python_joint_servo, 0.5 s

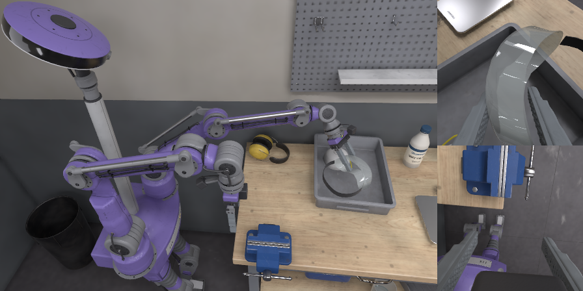R joints 0 -6 73 0 86 0, 380 -177 317, 0 0 -100, 0 -100 0, 80. L joints 10 52 83 31 61 126, 794 207 161, 50 -36 -79, -58 -81 0, 43. Torso joints 332. Camera 485 -720 1109, -17 72 -68, 99 15 -9
right.servo_j([0.001, -0.101, 1.278, 0.000, 1.500, -0.001])
right.gripper.move(0.080)
left.servo_j([0.169, 0.916, 1.451, 0.539, 1.061, 2.191])
left.gripper.move(0.043)
torso.move(0.332)

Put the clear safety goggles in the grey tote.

right.servo_j([0.003, -0.102, 1.278, 0.000, 1.500, -0.002])
left.servo_j([0.228, 1.009, 1.517, 0.516, 1.040, 2.256])
left.gripper.move(0.026)
